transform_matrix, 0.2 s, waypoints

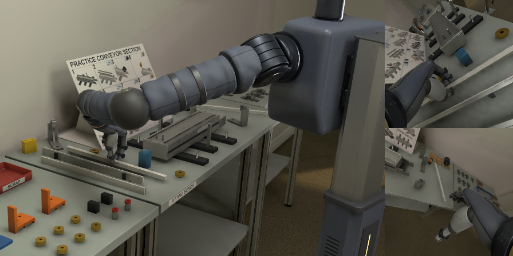R 390 -430 223, 0 0 -100, 100 0 0, 96, tips 15 -12 123, 21 106 124, 4 106 125, -13 107 122, -28 104 102. L 494 325 25, -1 0 -100, -31 95 1, 8, tips 15 -34 124, 24 -57 125, 6 -57 125, -10 -40 62, -21 -40 56. Base. Camera -747 1254 684, 67 -67 -33, -69 -72 7
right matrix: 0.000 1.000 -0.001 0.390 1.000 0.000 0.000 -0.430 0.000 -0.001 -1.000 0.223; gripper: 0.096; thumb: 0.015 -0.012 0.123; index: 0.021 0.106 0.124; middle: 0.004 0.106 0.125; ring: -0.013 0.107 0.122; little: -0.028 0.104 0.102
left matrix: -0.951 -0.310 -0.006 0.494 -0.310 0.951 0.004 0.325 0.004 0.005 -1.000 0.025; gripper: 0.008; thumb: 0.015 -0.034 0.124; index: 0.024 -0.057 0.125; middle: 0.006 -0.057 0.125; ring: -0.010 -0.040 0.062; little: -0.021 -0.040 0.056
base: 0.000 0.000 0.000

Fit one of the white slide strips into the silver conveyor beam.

right matrix: 0.000 1.000 0.000 0.390 1.000 0.000 0.000 -0.430 0.000 0.000 -1.000 0.223
left matrix: -0.945 -0.326 -0.006 0.494 -0.326 0.945 0.004 0.323 0.005 0.005 -1.000 0.055; gripper: 0.000; thumb: 0.016 -0.043 0.122; index: 0.023 -0.052 0.124; middle: 0.006 -0.052 0.123; ring: -0.010 -0.040 0.060; little: -0.021 -0.040 0.055
